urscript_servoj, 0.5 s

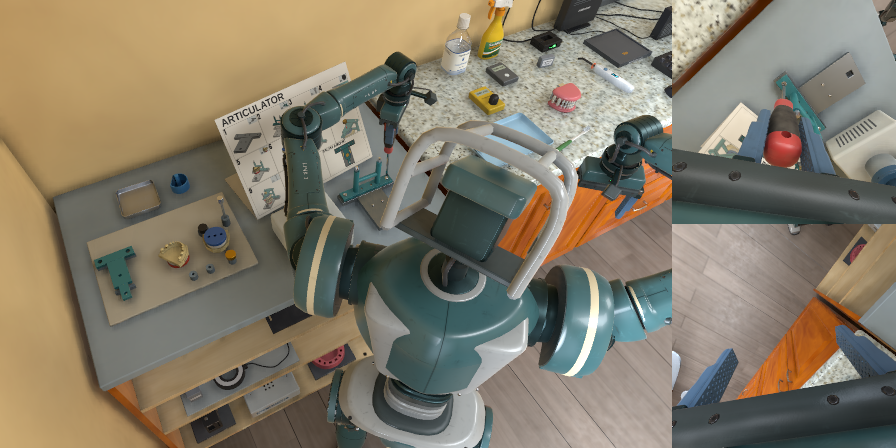R joints -23 128 32 114 -56 80 -141, 384 -290 288, 0 0 -100, 0 100 0, 110. L joints 98 25 -95 63 -83 92 -60, 588 177 202, 1 0 -100, -99 13 -1, 32. Torso joints 465. Base. Camera -407 80 1119, 58 15 -80, 25 -97 1
servoj([-0.3967, 2.2417, 0.5652, 1.9915, -0.9804, 1.3904, -2.4540]) # right
rq_move(0) # right
servoj([1.7068, 0.4411, -1.6540, 1.0944, -1.4524, 1.5997, -1.0482]) # left
rq_move(182) # left
set_torso([0.465])
set_base([0.000, 0.000, 0.0000])

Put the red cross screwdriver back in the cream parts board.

servoj([-0.3970, 2.2434, 0.5661, 1.9927, -0.9798, 1.3896, -2.4521]) # right
servoj([1.7670, 0.4828, -1.6342, 1.0692, -1.4334, 1.6729, -1.0838]) # left
rq_move(190) # left
set_base([0.000, 0.000, -0.0003])
